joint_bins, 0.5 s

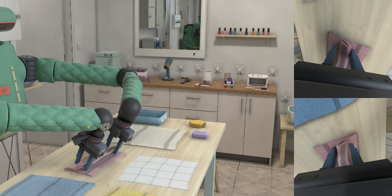R joints 93 52 -103 106 112 -91 -28, 670 -254 30, -43 8 -90, -89 15 44, 36. L joints 86 21 -93 92 109 -98 -27, 704 -50 29, -44 7 -90, 88 -14 -44, 36. Torso joints 635. Camera 1322 -1441 582, -31 93 -21, 95 32 0

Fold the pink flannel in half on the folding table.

128 128 128 127 128 128 128 83 128 128 128 128 128 128 128 83 128
